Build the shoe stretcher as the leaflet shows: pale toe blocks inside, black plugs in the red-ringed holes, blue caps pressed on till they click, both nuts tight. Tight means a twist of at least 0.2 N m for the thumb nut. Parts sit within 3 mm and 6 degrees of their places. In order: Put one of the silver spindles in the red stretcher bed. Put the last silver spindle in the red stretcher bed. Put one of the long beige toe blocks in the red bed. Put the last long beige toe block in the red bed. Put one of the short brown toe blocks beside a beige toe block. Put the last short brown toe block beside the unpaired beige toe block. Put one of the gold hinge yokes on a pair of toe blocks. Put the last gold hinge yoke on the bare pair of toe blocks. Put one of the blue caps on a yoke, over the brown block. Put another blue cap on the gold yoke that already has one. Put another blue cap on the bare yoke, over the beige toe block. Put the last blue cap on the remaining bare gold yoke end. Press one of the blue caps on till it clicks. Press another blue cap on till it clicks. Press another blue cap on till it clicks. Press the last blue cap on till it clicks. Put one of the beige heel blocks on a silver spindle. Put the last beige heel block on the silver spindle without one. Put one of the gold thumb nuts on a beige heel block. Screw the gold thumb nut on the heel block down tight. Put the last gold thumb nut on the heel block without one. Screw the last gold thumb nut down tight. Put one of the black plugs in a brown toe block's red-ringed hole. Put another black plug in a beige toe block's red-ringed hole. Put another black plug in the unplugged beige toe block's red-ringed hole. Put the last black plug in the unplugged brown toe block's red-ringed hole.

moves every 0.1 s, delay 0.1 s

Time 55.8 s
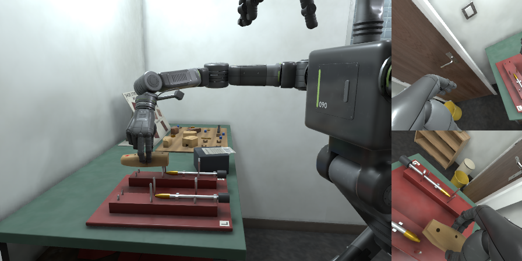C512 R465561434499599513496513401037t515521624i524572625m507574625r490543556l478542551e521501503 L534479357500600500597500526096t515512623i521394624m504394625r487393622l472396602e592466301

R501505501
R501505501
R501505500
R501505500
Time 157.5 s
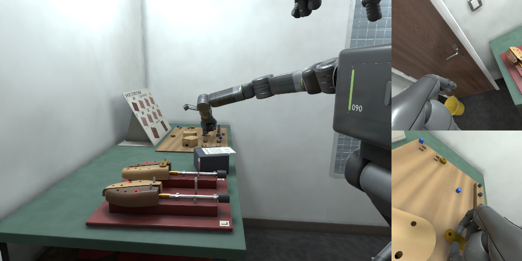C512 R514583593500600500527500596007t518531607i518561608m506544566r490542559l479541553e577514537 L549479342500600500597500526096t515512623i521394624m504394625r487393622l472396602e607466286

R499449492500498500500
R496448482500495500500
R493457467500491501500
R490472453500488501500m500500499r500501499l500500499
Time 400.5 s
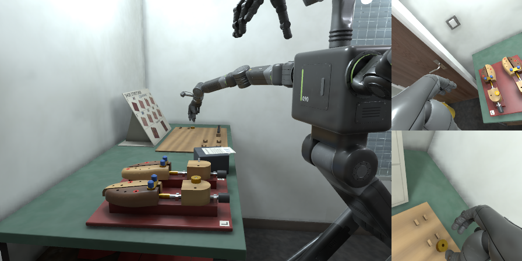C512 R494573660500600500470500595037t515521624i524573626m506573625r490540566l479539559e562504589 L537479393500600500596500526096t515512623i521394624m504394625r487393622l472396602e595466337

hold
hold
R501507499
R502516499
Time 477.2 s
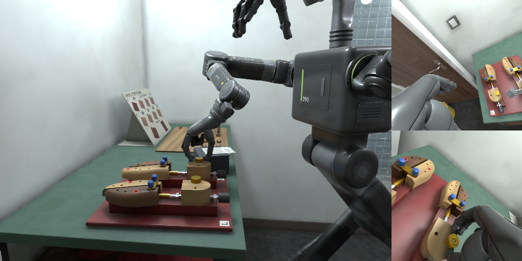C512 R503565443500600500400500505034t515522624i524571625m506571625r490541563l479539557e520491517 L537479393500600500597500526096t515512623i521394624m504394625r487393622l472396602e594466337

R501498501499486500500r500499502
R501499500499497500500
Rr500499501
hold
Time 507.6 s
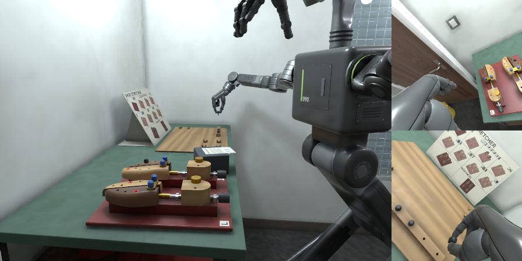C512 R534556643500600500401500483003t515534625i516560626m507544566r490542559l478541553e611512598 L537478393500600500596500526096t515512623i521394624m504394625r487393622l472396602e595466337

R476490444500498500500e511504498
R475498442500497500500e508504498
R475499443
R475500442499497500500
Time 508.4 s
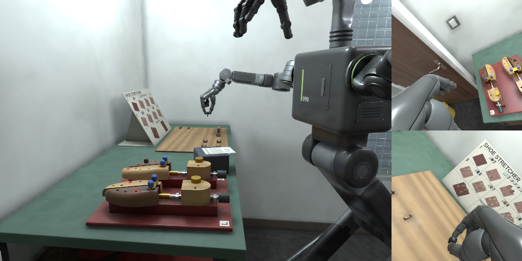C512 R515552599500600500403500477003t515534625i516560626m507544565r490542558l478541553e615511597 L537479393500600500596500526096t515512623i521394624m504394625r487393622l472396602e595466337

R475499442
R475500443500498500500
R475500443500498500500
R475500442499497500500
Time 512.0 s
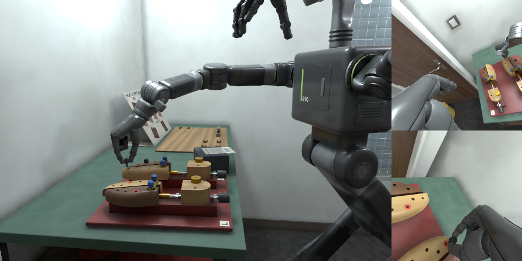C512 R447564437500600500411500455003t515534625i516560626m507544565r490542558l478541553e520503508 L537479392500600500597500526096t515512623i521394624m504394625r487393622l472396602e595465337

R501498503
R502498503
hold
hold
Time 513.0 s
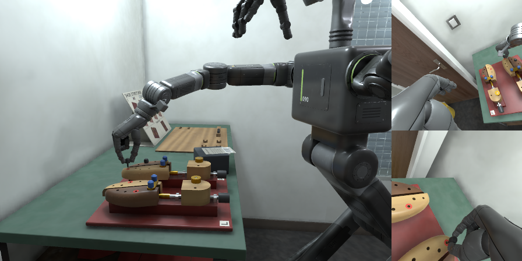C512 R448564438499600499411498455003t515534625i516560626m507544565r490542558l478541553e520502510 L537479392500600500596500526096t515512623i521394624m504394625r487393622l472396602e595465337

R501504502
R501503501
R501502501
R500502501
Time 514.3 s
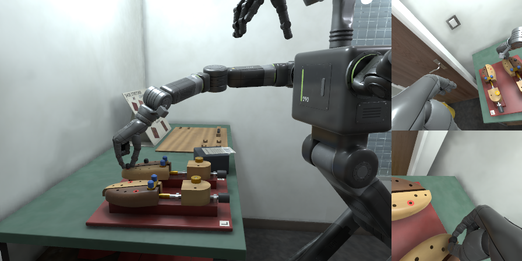C512 R448568438499600498411498455003t515534625i516560626m507544565r490542558l478541553e520505510 L537479392500600500597500526096t515512623i521394624m504394625r487393622l472396602e595465337

hold
hold
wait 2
Rt501504499i501496499
Rt500501500i500499500
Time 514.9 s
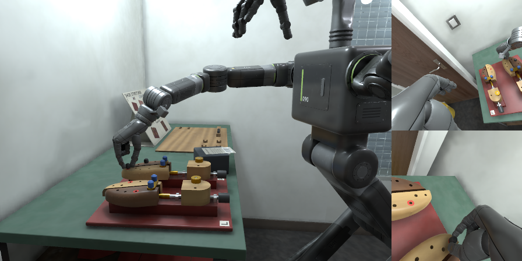C512 R448568438499600498411498455003t515534625i516560626m507544565r490542558l478541553e520505510 L537479392500600500597500526096t515512623i521394624m504394625r487393622l472396602e595465337

Rt500499500i500501500
Rt500498500i500501500
Rt500497500i500502500
Rt500496500i499502500
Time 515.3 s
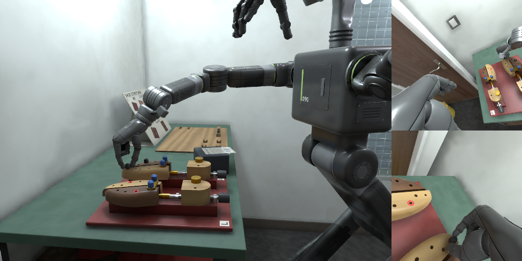C512 R448568438499600498411498455005t515533625i516562626m507544565r490542558l478541553e520505510 L537479392500600500597500526096t515512623i521394624m504394625r487393622l472396602e595465337

Rt500492500i499506499m500500502r500500502l500500502
Rt500492499i499504499m500498504r501498503l500500503
Rt500492500m500498505r501497504l501498505
Rm500498504r500498504l501498503
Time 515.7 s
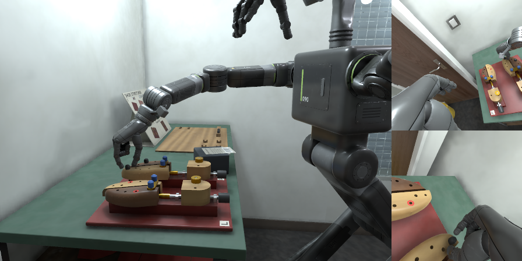C512 R448568438499600498411498455012t515527624i515567625m507543568r490541560l478541555e520505510 L537479392500600500597500526096t515512623i521394624m504394625r487393622l472396602e595465337

R501492501m500500502r500500502l501499503
R501479501t501498500m499500502r500500502l500500502
R500463501t500501500i500499500r500500502
R500452502t500503500m500501502r500500502
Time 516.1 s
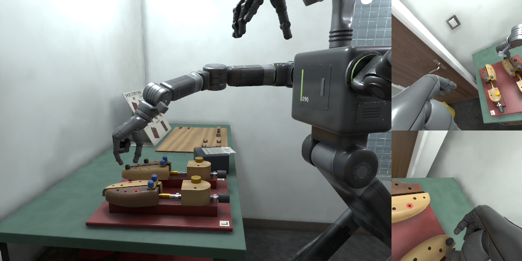C512 R448564437499600498411498455016t515524624i515567625m506542571r490539564l479539559e520503510 L537479392500600500596500526096t515512623i521394624m504394625r487393622l472396602e595465337

R501450501
R501457501t500502500r500501501e501478500
R501471500m500501501e501483497
R501486501m499501502e501492499
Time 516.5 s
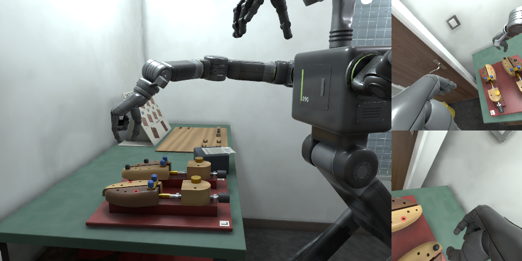C512 R448546438499600498411498455013t515527624i515567625m507543573r490540566l479539559e520495512 L537479392500600500597500526096t515512623i521394624m504394625r487393622l472396602e595465337

hold
hold
hold
hold
B499506500
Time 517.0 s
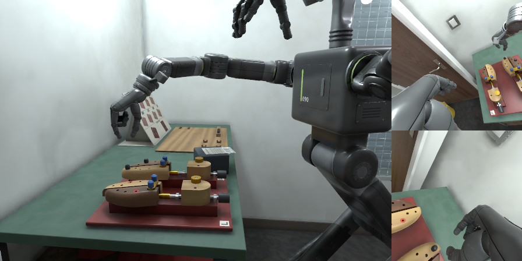C512 R448545438499600498411498455013t515527624i515567625m506543574r490540566l479539559e520493512 L537479392500600500596500526096t515512623i521394624m504394625r487393622l472396602e595465337

B496518500
B494531499
B492542499
B490550499
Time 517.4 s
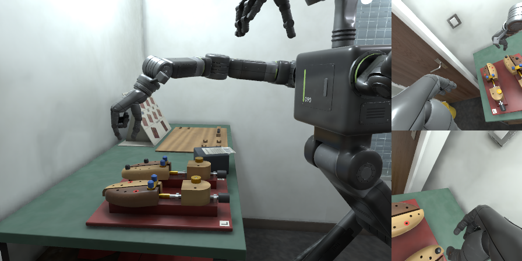C512 R450545433499600497411498455013t515527624i515567625m506543574r490540566l479539559e522493505 L538479388500600500597500526096t515512623i521394624m504394625r487393622l472396602e597466331

B489553499
B489551498
B491546498
B493537499
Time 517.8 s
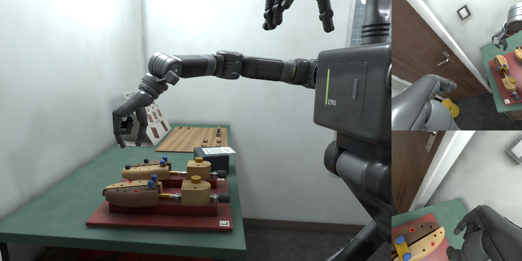C512 R459544410499600499411498455013t515527624i515567625m506543574r490540566l479539559e531492485 L547479365500600501597500526096t515512623i521394624m504394625r487393622l472396602e605465310

B495526500
B497512500
hold
hold
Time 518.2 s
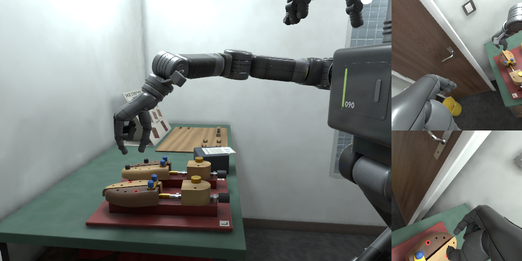C512 R463545400499600499410498456013t515527624i515567625m506543574r490540566l479539559e535493474 L551479354500600501597500526096t515512623i521394624m504394625r487393622l472396602e608465299

hold
hold
hold
hold
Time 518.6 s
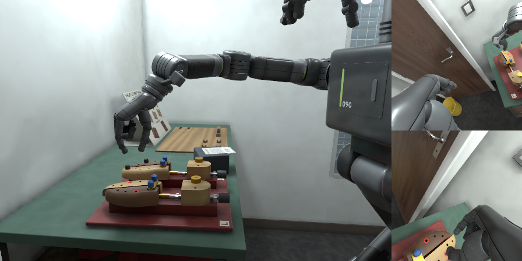C512 R462545401499600498410498456013t515527624i515567625m506543574r490540566l479539559e535493474 L550479356500600500597500525096t515512623i521394624m504394625r487393622l472396602e608465299

hold
hold
R505500517500502500500
R511500531500503500500 L501499501
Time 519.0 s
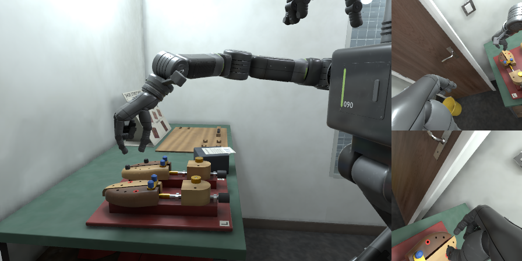C512 R463544401499600498410498456013t515527624i515567625m506543574r490540566l479539559e535493474 L551479355500600500597500526096t515512623i521394624m504394625r487393622l472396602e608465299

R516501547500505500500
R519502553500505500500e508492556
R520504558500506500500e511493556
R520503558500506499500e514495553
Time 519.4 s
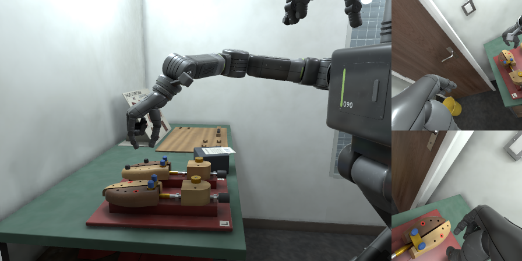C512 R467545416498600498408498461013t515527624i515567625m506543574r490540566l479539559e536490492 L551479355500600500597500526096t515512623i521394624m504394625r487393622l472396602e608466299

R519504558500506499500e517499551
R519503558500506499500e521500551
R520504558500506499500e524500549
R520504557500506499500
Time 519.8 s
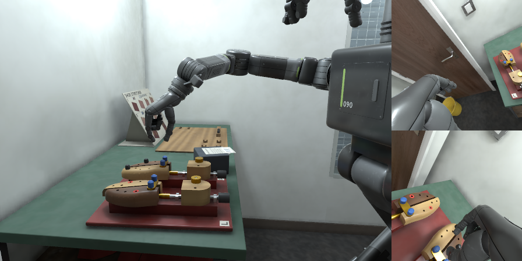C512 R475547439498600498405498469013t515527624i515567625m506543574r490540566l479539559e543489513 L551479355500600500597500526096t515512623i521394624m504394625r487393622l472396602e609466299

R519503557501506500500
R519504557501506499500
R520503558501506499500
R520503556500506499500e536505538
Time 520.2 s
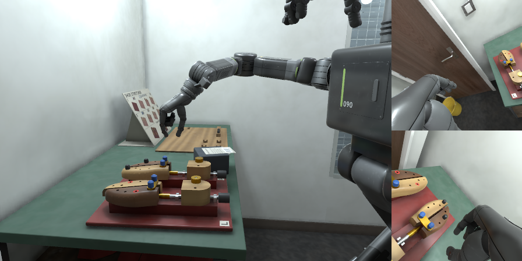C512 R482549461498600499403498477013t515527624i515567625m506543574r490540566l479539559e554491531 L551479355500600500597500526096t515512623i521394624m504394625r487393622l472396602e609466299

R519503556500506500500e538505535
R519504556500506500500e539507532
R519504556500506499500e541510530
R519504556500506499500e541510527
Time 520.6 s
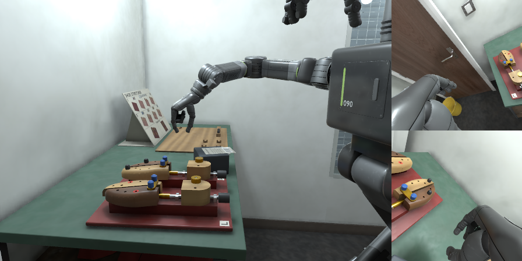C512 R489551484498600499401498485013t515527624i515567625m506543574r490540566l479539559e569493545 L551479355500600500597500526096t515512623i521394624m504394625r487393622l472396602e609465299

R519503556501506500500e542510523
R519503556501505500500e542510519
R519503556501506499500
R519504555500506499500
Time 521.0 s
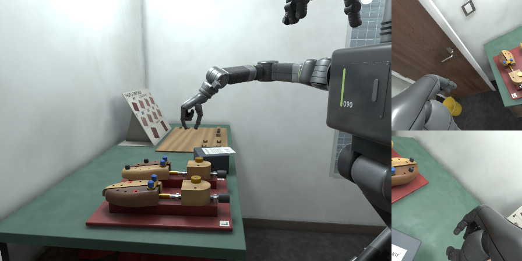C512 R496552506498600499400498493013t515527624i515567625m506543574r490540566l479539559e585497555 L551479355500600500597500526096t515512623i521394624m504394625r487393622l472396602e609466299

R519504555500506499500
R519504556500506500500
R518503556500506500500
R519504556500506500500e533510503
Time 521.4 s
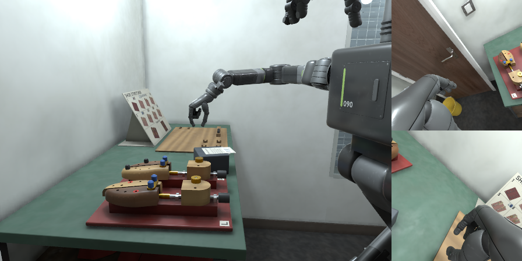C512 R504554529499600499400499501013t515527624i515567625m506543574r490540566l479539559e601501559 L551479355500600500597500526096t515512623i521394624m504394625r487393622l472396602e609465299

R519503556501506500500e529511502
R518503555501506500500e527510501
R518503555500506499500e521508500
R518504556500506499500
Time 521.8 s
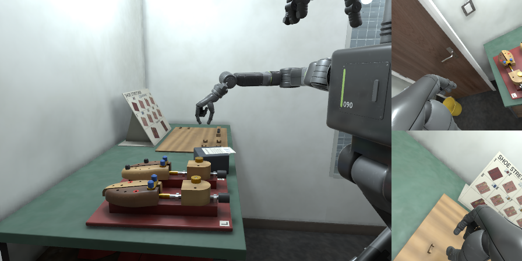C512 R511556551499600499400499509013t515527624i515567625m506543574r490540566l479539559e613505561 L551479355500600500597500526096t515512623i521394624m504394625r487393622l472396602e608466299

R519504556500506500500
R518503555501506500500
R518503556501506500500
R518503555501506500500e505505499
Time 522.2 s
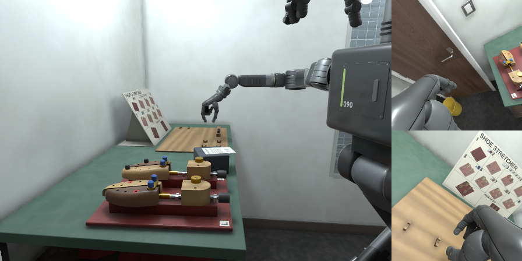C512 R518558574499600499402499517013t515527624i515567625m506543574r490540566l479539559e619507561 L551479356500600500597500526096t515512623i521394624m504394625r487393622l472396602e608466299

R519504556500506500500
R518503555500506500500
R518504555501506499500
R517505553501506499500
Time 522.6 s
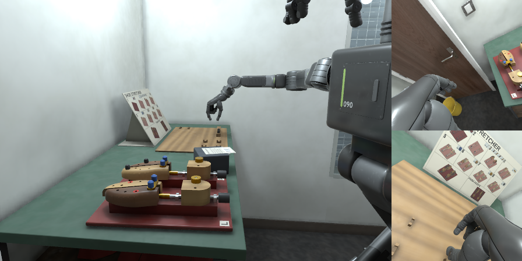C512 R526560597499600499403500525013t515527624i515567625m506543574r490540566l479539559e620508560 L551479355500600500597500526096t515512623i521394624m504394625r487393622l472396602e609466299

R516512552500506500500
R515518548500506500500
R511523535
R506522520502503500500
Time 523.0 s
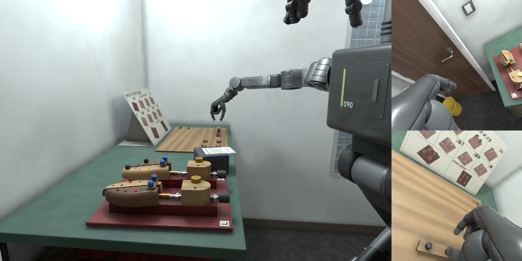C512 R532565617500600498406500533013t515527624i515567625m506543574r490540566l479539559e612507561 L551479355500600500597500526096t515512623i521394624m504394625r487393622l472396602e609466299

R502514508
R501505502
hold
hold
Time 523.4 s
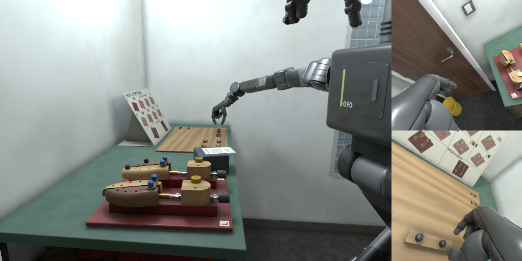C512 R534571623500600499406500535013t515527624i515567625m506543574r490540566l479539559e607506560 L551479355500600500597500526096t515512623i521394624m504394625r487393622l472396602e609466299

hold
R500499499
R500501498
R499510496
R499519494500499499500
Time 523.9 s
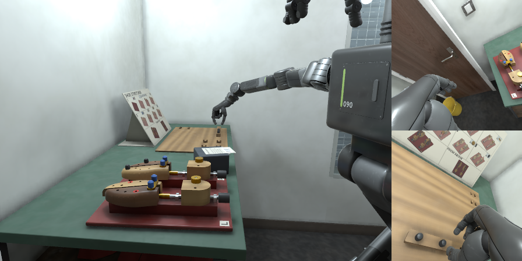C512 R534571623500600500406500535013t515527624i515567625m506543574r490540566l479539559e607506560 L551479355500600500597500526096t515512623i521394624m504394625r487393622l472396602e609466299

R499522495
R500518498
R500510499
hold
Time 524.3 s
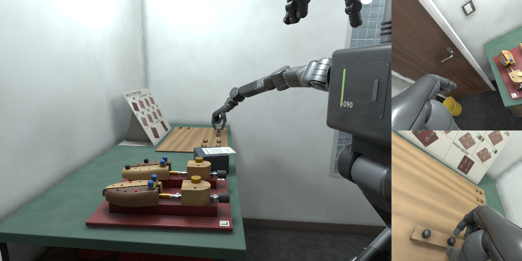C512 R534579622501600500406501534013t515527624i515567625m506543574r490540566l479539559e603505560 L551479355500600500597500526096t515512623i521394624m504394625r487393622l472396602e609466299

hold
hold
hold
Rt500502500i500497500
Rt500505500i500495500
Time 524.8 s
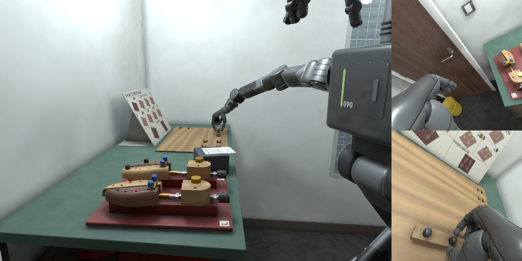C512 R534580622500600500406501534013t515527624i515567625m506543574r490540566l479539559e602505560 L551479355500600500597500526096t515512623i521394624m504394625r487393622l472396602e609466299

hold
Rt500504500i501495500
Rt500504500i501495500
Rt500504500i501495500
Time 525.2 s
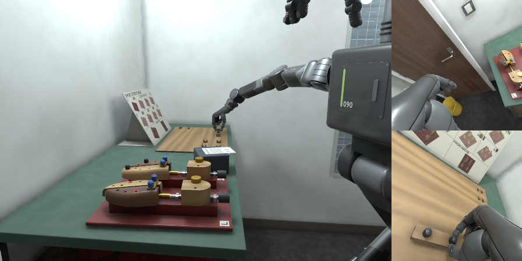C512 R534580622500600500406501535006t515532624i516561626m506544575r490540566l479539559e602505560 L551479355500600500597500526096t515512623i521394624m504394625r487393622l472396602e609466299

R500498499t500504500i500494500
R500495498t500503499i500495498m500500499
R500489498t501506498i501492497m500500497r500500497l500500498
R500477498i501494497
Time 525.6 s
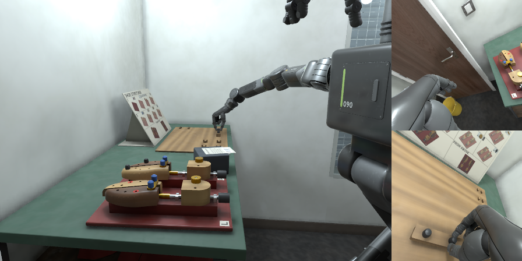C512 R534579622501600500406501534004t515532625i516559626m506544574r490540566l479539559e602505560 L551479355500600500597500526096t515512623i521394624m504394625r487393622l472396602e609466299

R499464498t501510497i501492498m500500497r500500497l501500497
R499452495t500509498m500500497r500500497
R497446489m500500497r500500497l501501498
R492451476m500500497r500500497l500500498
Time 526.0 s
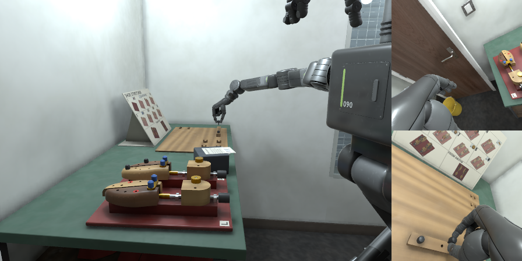C512 R533565621500600500406500535003t515533624i516559626m506544570r490540562l479540556e609506560 L551479355500600500597500526096t515512623i521394624m504394625r487393622l472396602e609466299

R486462463500499500500
R481478451500498500500t501508498m500500497r499501498l500501498
R479490445500497499500
R478497443500497499500
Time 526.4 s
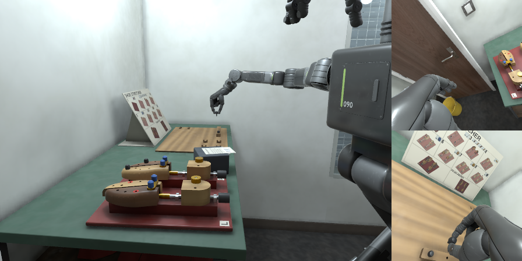C512 R528552606500600500406500533003t515533625i516558626m506544567r490540559l479540554e618506561 L551479355500600500597500526096t515512623i521394624m504394625r487393622l472396602e609466299

R477499442500497500500
R478500443
R478500443499498500500
R478499442499497500500
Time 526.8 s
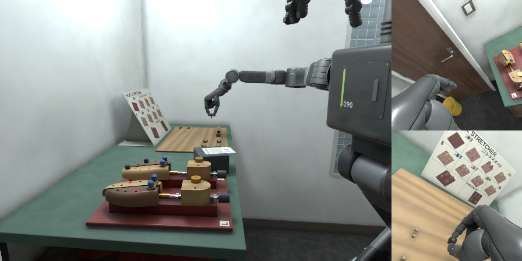C512 R520552584500600501405500530003t515533625i516558626m506544566r490541559l478541553e619505561 L551479355500600500597500526096t515512623i521394624m504394625r487393622l472396602e609466299

R478499443
R478499442500498500500t501507498i501493498m500500499r500501500
R478500442500498500500t501508498
R478500443500497500500i501492498
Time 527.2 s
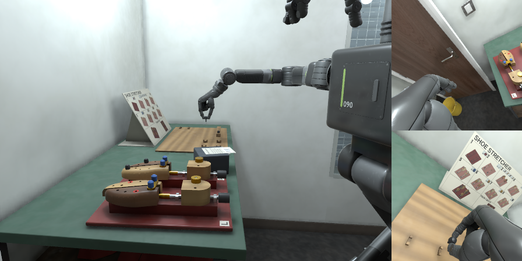C512 R512552561500600500404500527003t515533625i516559626m506544566r490541559l479541553e614503561 L551479355500600500597500526096t515512623i521394624m504394625r487393622l472396602e609466299

R479500443499497500500
R479499443t501507498i501493498
R479499443500498500500t501506498i501494498m500500501
R478499443500497500500r500500501l500499501
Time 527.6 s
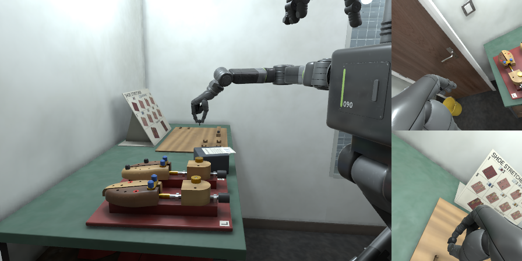C512 R503552539500600500403500524003t515533625i516559626m506544566r490542559l479541553e603501560 L551479355500600500597500526096t515512623i521394624m504394625r487393622l472396602e608466299

R478499442500497500500m500500502
R479499442500498500500e457493487
R479500442500498500500e456490484
R479499444500498501500
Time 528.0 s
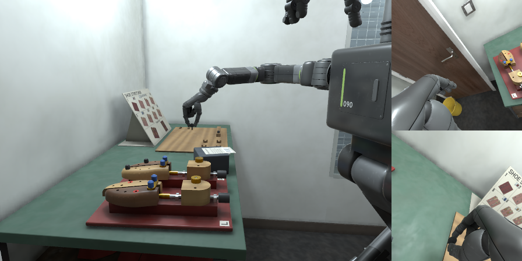C512 R495553516501600500402501521003t515533624i516559626m506544567r490541560l478540554e587500556 L551479355500600500597500526096t515512623i521394624m504394625r487393622l472396602e609465299

R479500444500498500500
R479499443500498500500
R479499443500497500500
R479499443
